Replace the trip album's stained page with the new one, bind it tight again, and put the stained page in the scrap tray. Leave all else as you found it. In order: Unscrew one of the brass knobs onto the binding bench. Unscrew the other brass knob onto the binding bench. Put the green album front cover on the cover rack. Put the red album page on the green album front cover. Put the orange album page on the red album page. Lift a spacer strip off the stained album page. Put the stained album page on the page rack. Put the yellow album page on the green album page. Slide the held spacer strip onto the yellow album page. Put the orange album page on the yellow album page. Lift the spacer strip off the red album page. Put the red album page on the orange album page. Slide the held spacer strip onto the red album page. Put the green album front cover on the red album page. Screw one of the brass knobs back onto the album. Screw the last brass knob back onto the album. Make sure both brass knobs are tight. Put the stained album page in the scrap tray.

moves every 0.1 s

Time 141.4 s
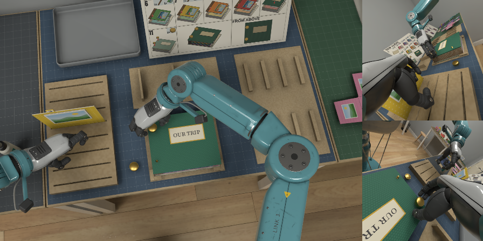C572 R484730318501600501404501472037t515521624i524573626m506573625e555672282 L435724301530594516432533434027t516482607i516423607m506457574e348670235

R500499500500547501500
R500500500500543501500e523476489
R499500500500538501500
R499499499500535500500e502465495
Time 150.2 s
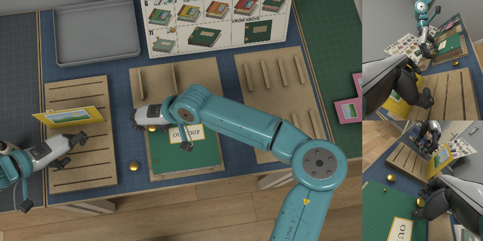C572 R483730318501600501403501526038t515520624i524574625m506573625e565663278 L435724300530594516432533434027t516482607i516423607m506457574e348670235

R500500500500533501500
R500499499500531501500e496477497
R500500498500530500500e497490499
R499500500500533500500
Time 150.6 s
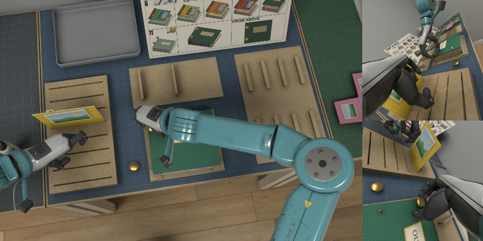C572 R484730317501600501425500566038t515520624i524574625m506573625e564653277 L435723300530594516432533434027t516482607i516423607m506457574e348669235

R499500501500537500500
R499499501501541501500
R499499501501545501500e477503510
R499500501500547500500
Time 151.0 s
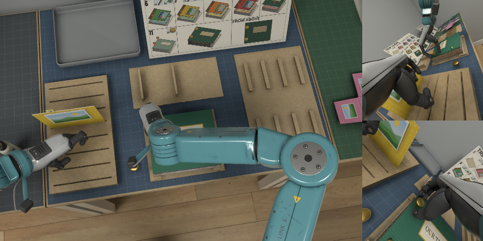C572 R483729317500600501476499597038t515520624i524574625m506573625e559655280 L435724300530594516432532434027t516482607i516423607m506457574e348670235

R499500501500548500500
R500500500500548500500e458502511
R500500500500548499500
R500501500500543499500
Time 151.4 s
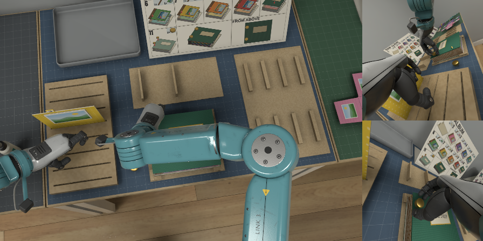C572 R483729318500600501544499590038t515520624i524574625m506573625e542657284 L435724301530594516432532434027t516482607i516423607m506457574e348670235

R499501499500534500500
R500500499499523500500
R500500499499511499500e489500500
hold
